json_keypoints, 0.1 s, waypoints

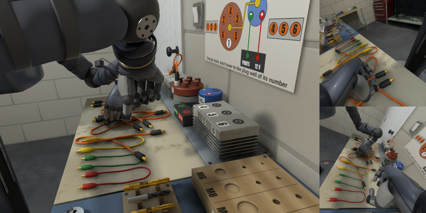R 390 -309 144, -16 6 -98, 34 94 0, 11, tips 17 28 106, 17 66 108, 6 43 74, -10 40 66, -21 39 59. L 320 -12 1, -31 17 -94, 27 96 9, 0, tips 18 -37 105, 19 -52 107, 7 -43 67, -10 -40 60, -21 -40 54. Base. Camera 372 -721 321, 18 91 -37, 98 -21 -6
{"right": {"points": [409.7, -316.1, 262.0, 384.8, -323.5, 143.8, 395.5, -294.1, 143.8], "thumb": [17.1, 28.3, 106.0], "index": [17.3, 66.0, 108.1], "middle": [6.1, 43.3, 73.8], "ring": [-9.9, 40.5, 66.4], "little": [-20.9, 38.7, 59.4]}, "left": {"points": [356.9, -32.3, 113.2, 323.0, -2.4, 1.6, 317.6, -21.6, -0.2], "thumb": [18.1, -37.3, 105.1], "index": [19.4, -52.5, 107.0], "middle": [6.7, -43.4, 67.2], "ring": [-9.6, -40.2, 59.7], "little": [-20.8, -40.0, 54.1]}, "base": [0.0, 0.0, 0.000]}

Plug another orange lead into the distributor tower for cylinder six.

{"right": {"points": [409.7, -315.5, 261.2, 384.7, -323.4, 143.1, 395.7, -293.8, 143.0], "thumb": [17.2, 28.1, 106.0], "index": [17.0, 66.5, 107.1], "middle": [6.0, 43.3, 73.7], "ring": [-9.9, 40.6, 66.6], "little": [-20.6, 38.7, 59.4]}, "left": {"points": [357.2, -38.1, 115.4, 323.6, -8.7, 3.5, 318.3, -27.9, 1.9], "thumb": [20.3, -58.7, 91.5], "index": [23.5, -32.6, 92.6], "middle": [6.8, -44.4, 63.2], "ring": [-9.6, -41.2, 56.7], "little": [-20.8, -40.0, 52.1]}, "base": [0.0, 0.0, -0.001]}
